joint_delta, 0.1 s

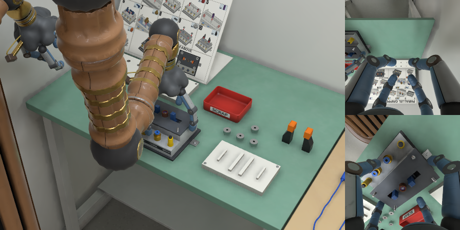R joints -35 6 6 91 -1 -98 20, 523 9 65, 0 0 -100, 99 14 0, 140, tips 0 -85 179, 95 0 179, 0 74 179, -94 0 179. L joints 9 -37 3 144 3 -79 -48, 380 304 221, 46 6 -88, -72 61 -33, 50, tips 0 35 179, 35 0 179, 0 -35 179, -34 0 179. Torso joints 645. Base. Camera -348 -800 1102, 56 50 -66, 67 -74 0

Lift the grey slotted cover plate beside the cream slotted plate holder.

R500500500500500500500499t500496500i500500500m500495500r499500500 L500500500500500500500499t500500499i500500500m500500500r500500500 B500500500
